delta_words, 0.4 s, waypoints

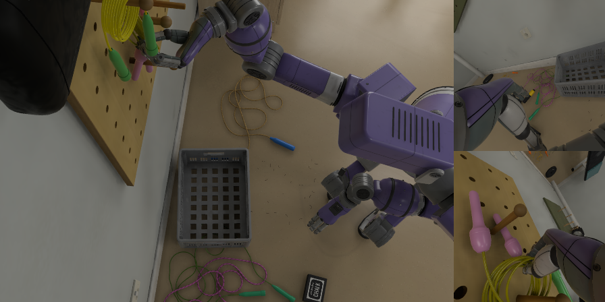R -161 811 528, -96 -28 -2, -11 45 -88, 0, tips 15 40 125, 21 52 126, 2 49 124, -13 48 122. L 362 1627 349, 0 100 0, 78 0 62, 96, tips 15 12 123, 21 -106 124, 4 -106 125, -13 -107 122. Camera 2034, 1 94 34, 100 -1 0

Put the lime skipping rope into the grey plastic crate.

R right 55 up 11 away 3 tipaway 0t505539479i497478489m503491495r500500500 L right 0
